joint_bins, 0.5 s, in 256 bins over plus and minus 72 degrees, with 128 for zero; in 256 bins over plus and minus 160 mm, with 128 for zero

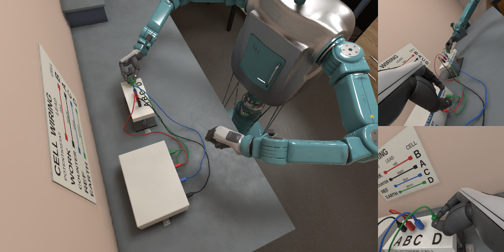R joints 77 58 -90 86 -122 3 -81, 644 -249 1015, 35 84 -41, 92 -39 -2, 0, tips 17 36 124, 16 57 125, 7 45 62. L joints 84 57 -80 93 119 -43 -44, 546 185 1047, 16 -31 -94, -42 84 -34, 13, tips 15 -27 125, 15 -66 125, 7 -44 74. Torso joints 329. Base. Camera 832 374 1711, -33 -38 -87, -81 58 6

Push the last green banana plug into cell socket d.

127 127 128 127 128 127 128 0 128 128 128 128 128 128 128 128 128 128 128 128 128 128 128 128 34 128 128 128 128 128 128 128 128 128 128 128 128 128
